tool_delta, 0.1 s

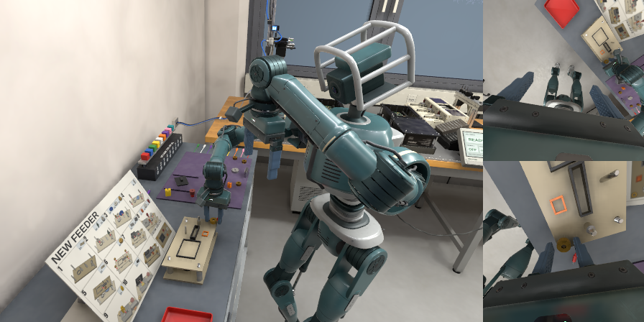R -65 739 887, 0 100 1, -97 0 24, 38. L 61 348 633, 0 100 0, -42 0 91, 110. Base. Camera 824, 3 48 88, 100 -5 0

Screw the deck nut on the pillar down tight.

R500500500500500469500 L500500500 B500500500
